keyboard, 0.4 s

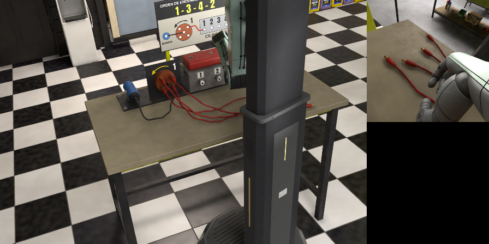R 237 987 1840, 13 92 38, 67 20 -72, 15, tips 22 32 129, 23 80 131, 8 52 90, -14 48 80. Base. Camera 1074, -5 55 83, 100 9 0

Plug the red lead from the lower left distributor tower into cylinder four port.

> d90 f4 w21 k4 e11 l2
